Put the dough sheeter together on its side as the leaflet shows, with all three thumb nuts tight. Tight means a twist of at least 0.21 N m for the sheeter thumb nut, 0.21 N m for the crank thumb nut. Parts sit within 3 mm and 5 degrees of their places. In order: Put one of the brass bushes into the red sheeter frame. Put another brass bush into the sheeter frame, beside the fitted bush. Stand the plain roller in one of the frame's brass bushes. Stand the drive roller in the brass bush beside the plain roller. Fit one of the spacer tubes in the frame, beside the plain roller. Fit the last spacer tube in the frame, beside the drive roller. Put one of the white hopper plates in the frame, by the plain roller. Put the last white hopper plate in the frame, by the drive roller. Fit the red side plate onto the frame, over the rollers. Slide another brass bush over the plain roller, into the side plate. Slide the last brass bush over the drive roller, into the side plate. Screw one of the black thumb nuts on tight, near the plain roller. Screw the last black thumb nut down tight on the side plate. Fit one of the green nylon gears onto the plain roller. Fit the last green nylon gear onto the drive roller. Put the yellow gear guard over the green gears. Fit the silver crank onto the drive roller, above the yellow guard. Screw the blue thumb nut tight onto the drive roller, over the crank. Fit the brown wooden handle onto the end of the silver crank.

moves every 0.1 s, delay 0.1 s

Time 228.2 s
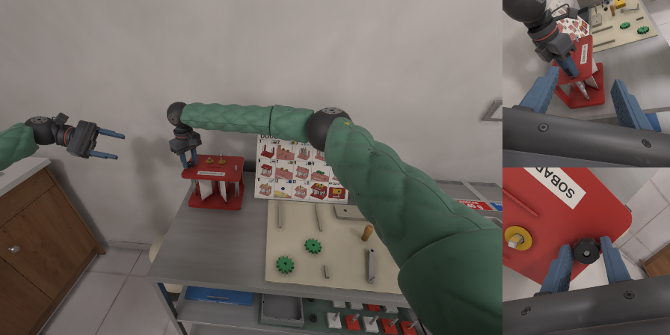C536 R434628430501600500434501425030e550560376 L387592406595530509490555417065e317573275

hold
hold
R501498500500522500500e486502499
R501498500501544500500
R501498500501555500500e489504498
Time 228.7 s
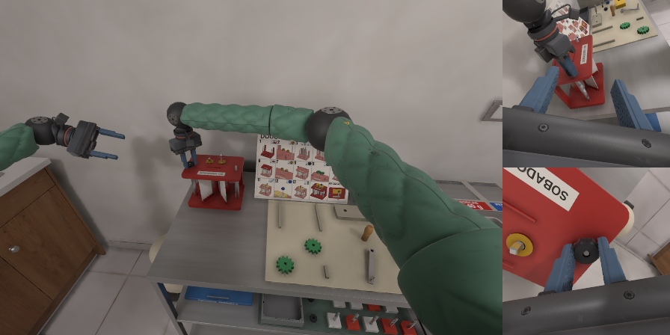C536 R434628430501600500420501440029e550560376 L387592406595530509490555417065e317574275

R501498500501556500500
R502498500501555500500e488505499
R502498500501556500500
R502498500501556500500e488504499
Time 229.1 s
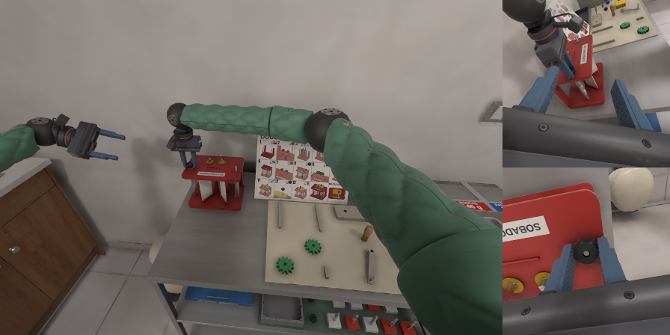C536 R434629430501600500401501514029e550561376 L387592406595530509490555417065e318574275

R502498500501556500500
R502498499501556500500e488505499
R502498499501555500500
R503498499501555500500e489504499
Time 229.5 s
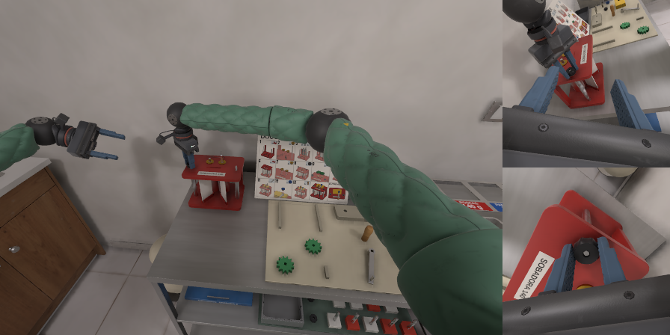C536 R434628430501600500441500581029e550561376 L387592406595530509490555417065e318574275

R503498499501556500500 L502498498
R503498499501555500500
R502498499501555500500e487505499
R502498499501556500500
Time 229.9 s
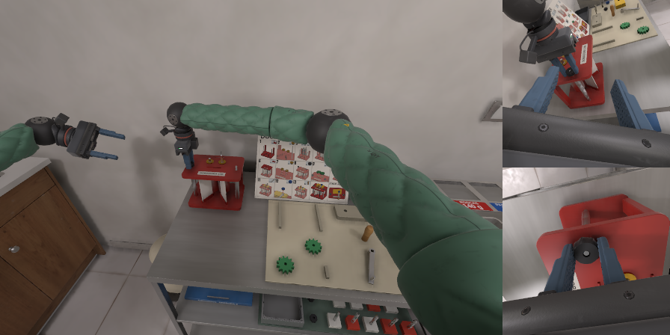C536 R434628430501600500515500599029e550562376 L387592405595530509490555417065e318573274

R502498499501557500500
R502498499501555500500e487505499
R502498499501555500500
R502497499501555500500
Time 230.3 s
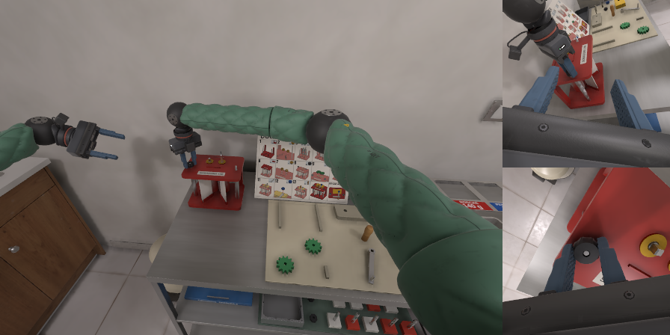C536 R434628430501600500582499557029e550562376 L387592405595530509490555417065e317573274

R502497499500555500500e489506498
R502497499500555500500
R502497499501555500500e487503499
R502497499501554500500
